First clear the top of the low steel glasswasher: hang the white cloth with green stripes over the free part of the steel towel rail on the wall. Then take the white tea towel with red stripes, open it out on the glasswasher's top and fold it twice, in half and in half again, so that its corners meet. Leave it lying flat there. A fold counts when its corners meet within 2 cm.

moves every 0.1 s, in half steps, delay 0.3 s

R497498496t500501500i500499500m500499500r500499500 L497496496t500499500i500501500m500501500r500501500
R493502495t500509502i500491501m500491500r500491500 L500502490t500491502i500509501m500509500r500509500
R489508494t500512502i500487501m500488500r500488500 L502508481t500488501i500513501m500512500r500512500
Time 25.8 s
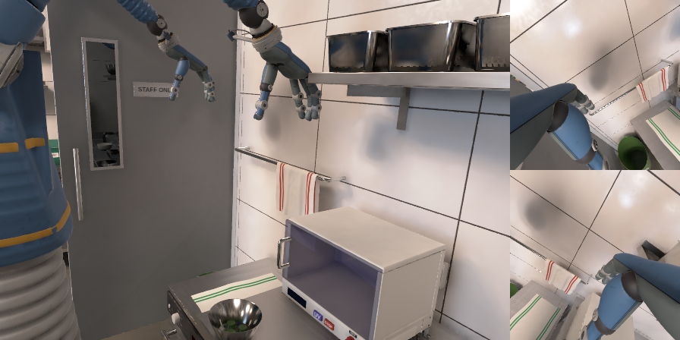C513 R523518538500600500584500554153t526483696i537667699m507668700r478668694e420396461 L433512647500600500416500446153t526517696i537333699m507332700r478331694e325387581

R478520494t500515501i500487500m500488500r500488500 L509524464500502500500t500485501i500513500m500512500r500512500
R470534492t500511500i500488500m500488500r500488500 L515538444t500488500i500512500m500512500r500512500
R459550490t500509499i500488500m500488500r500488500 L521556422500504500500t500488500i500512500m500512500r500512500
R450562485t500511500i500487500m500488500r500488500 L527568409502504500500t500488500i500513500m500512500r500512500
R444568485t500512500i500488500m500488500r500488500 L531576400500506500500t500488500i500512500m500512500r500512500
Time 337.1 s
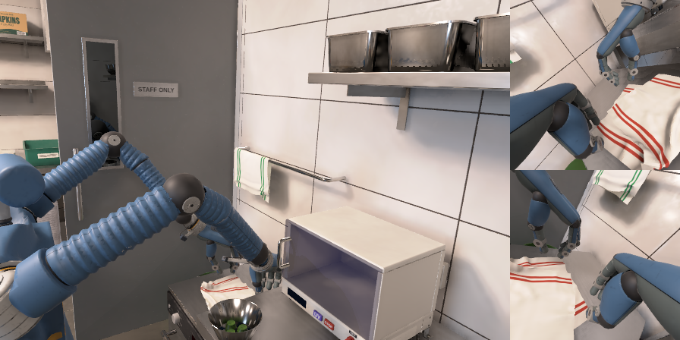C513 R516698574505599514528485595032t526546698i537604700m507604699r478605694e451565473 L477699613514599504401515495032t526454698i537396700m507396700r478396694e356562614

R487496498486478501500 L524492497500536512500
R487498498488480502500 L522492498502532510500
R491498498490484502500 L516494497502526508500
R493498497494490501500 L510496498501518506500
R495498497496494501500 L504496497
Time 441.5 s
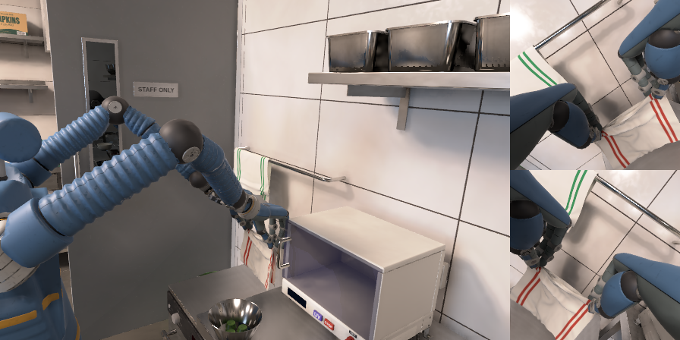C513 R523651580522596517576472559000t525561699i536582700m507579699r478581694e455532461 L496652622525596514415529456000t527434698i537418699m507418700r478419693e364527599

R416554445504498497500e533540469 L414554446501500496500
R416556445504498497500e531542473 L414554446501500496500
R415558443503498495500e531548480 L416556445501502496500
R420562447505500495500 L418560449503502493500
R422566448505500495500 L421566452503502493500
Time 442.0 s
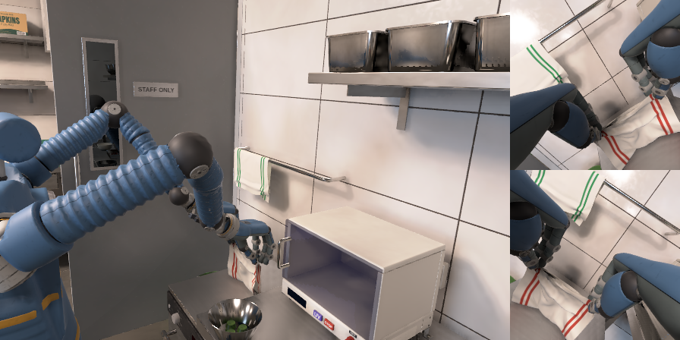C513 R505664569527594521574466557000t525561699i536582700m507579699r478581694e462539451 L478664611531594516417535456000t527434698i537418699m507418700r478420693e358532612

R427574451505500493500 L426574454503500493500
R430578455503500493500 L430578455505500493500e535580520
R432582456505500493500 L432582456504500491500
R433582458505500493500e524592526 L432582456504500491500
R435580458504498491500e518596531 L435578458504500491500
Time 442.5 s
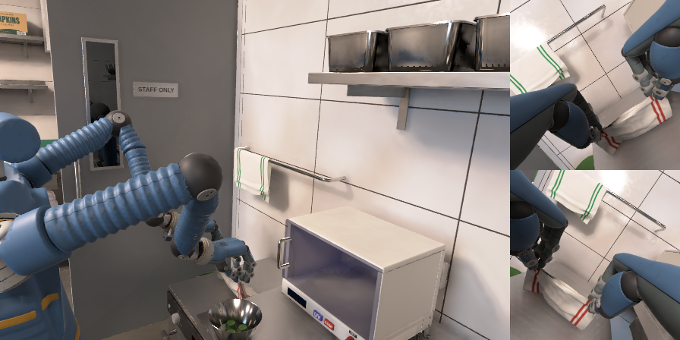C513 R487680557534590527572456555000t525561699i536582700m507579699r478581694e468552450 L460680599539590520421544458000t527434698i537418699m507418700r478420693e361545618

R437574460504500491500 L439572459505500493500
R444564462504500491500 L444564462507500493500
R446554466505500493500 L449554467505500493500
R453544471505500493500 L453544469505500493500
R458536474505500493500 L456534474505500493500
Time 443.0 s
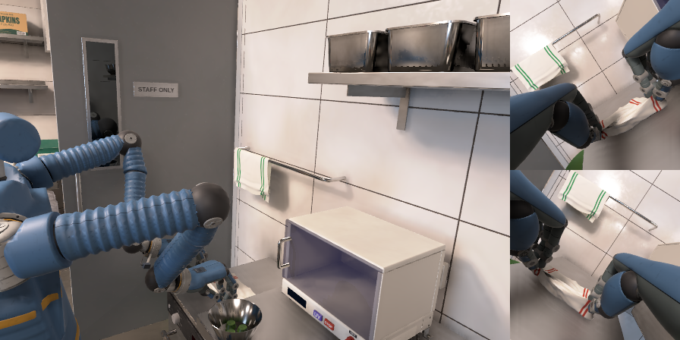C513 R474695549540586532568449552000t525561699i536582700m507579699r478581694e472572457 L448695591546586524424551460000t527434698i537418699m507418700r478420693e370565618

R467526480503500493500 L467526480505500493500
R476518484501500496500 L477518486
R488510492 L489510494
hold
hold
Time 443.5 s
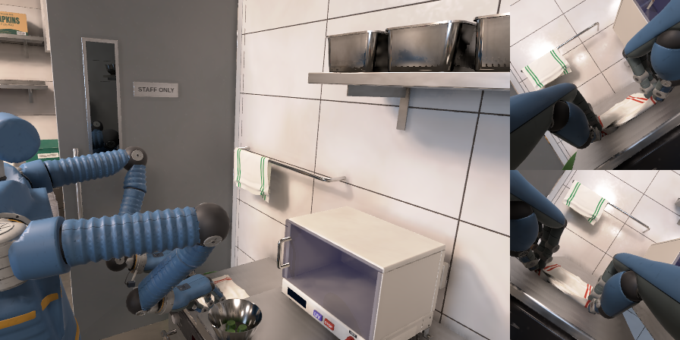C513 R466702544545582535565443550000t525561699i536582700m507579699r478581694e472585463 L439702586551582526428558462000t527434698i537418699m507418700r478420693e376579616

hold
hold
hold
hold
R500496500 L500496500
